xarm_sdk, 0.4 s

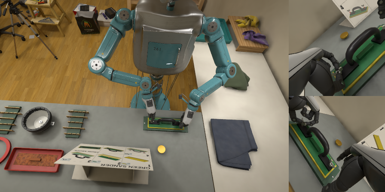R 434 -58 930, 0 0 -100, 96 28 0, 55, tips 15 -1 124, 15 94 126, 7 44 74. L 469 152 889, -3 -11 -99, -99 14 2, 2, tips 19 -34 106, 23 -57 109, 6 -45 63. Base. Camera 872 -133 1857, -52 3 -85, -4 100 6
right.set_servo_cartesian([433.9, -57.8, 929.8, 179.8, -0.2, 106.5])
right.set_gripper_position(485)
right.move_thumb(14.8, -1.1, 124.5)
right.move_index(15.0, 93.8, 125.8)
right.move_middle(6.5, 43.5, 73.7)
left.set_servo_cartesian([468.7, 151.9, 888.6, 179.1, -6.6, -98.0])
left.set_gripper_position(18)
left.move_thumb(18.7, -33.7, 106.3)
left.move_index(23.0, -56.6, 108.5)
left.move_middle(6.4, -44.7, 62.6)
base.move(0.0, 0.0, 0.0)

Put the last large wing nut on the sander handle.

right.set_servo_cartesian([433.7, -57.6, 930.1, 179.8, -0.2, 106.5])
right.set_gripper_position(484)
right.move_thumb(15.6, -0.7, 124.5)
right.move_middle(6.5, 43.6, 73.8)
left.set_servo_cartesian([468.7, 152.5, 884.5, 178.8, -9.5, -92.9])
left.set_gripper_position(0)
left.move_thumb(19.0, -36.6, 105.3)
left.move_index(19.8, -49.3, 103.7)
left.move_middle(6.4, -44.7, 62.5)
base.move(0.1, -0.1, 0.0)
